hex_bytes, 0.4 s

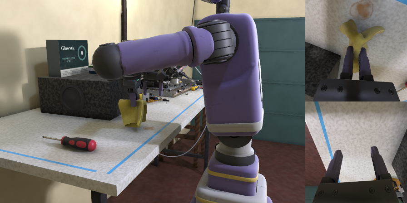R 2 197 1029, 0 100 0, -97 0 25, 50. L -60 201 881, 7 96 27, -22 28 -94, 9. Camera 298, 0 22 98, 100 0 0

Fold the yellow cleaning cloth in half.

80080080080080080042B7FC7FC8098F47FE81BE3B
